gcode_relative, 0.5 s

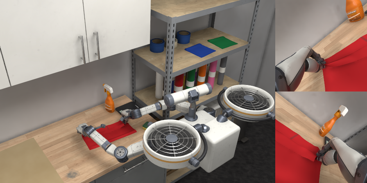R 522 170 939, 25 -2 -97, 97 -7 25, 0, tips 14 37 125, 24 47 124, 6 47 125, -10 43 56, -22 42 51. L 562 471 942, 32 -3 -95, -95 7 -32, 0, tips 14 -39 126, 23 -48 125, 6 -48 126, -10 -43 56, -22 -42 51. Camera -921 1076 2326, 68 -48 -55, -58 -81 0

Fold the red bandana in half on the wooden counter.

T1 G91 G1 X7.2 Y3.2 Z-0.8 A0.1 B-0.7 C4.3 S34.0
T1 M100 (thumb) -3.1 -43.8 11.8
T1 M100 (index) 4.2 36.2 5.8
T1 M100 (middle) 0.9 34.6 6.6
T1 M100 (ring) 0.1 -1.4 5.7
T1 M100 (little) 1.0 -2.0 7.0
T2 G91 G1 X15.5 Y-3.2 Z0.9 A0.3 B-1.2 C0.8 S34.5
T2 M100 (thumb) -3.0 47.2 12.6
T2 M100 (index) 4.3 -34.2 5.3
T2 M100 (middle) 2.2 -35.6 7.6
T2 M100 (ring) 0.1 2.6 8.3
T2 M100 (little) 0.7 2.0 7.1
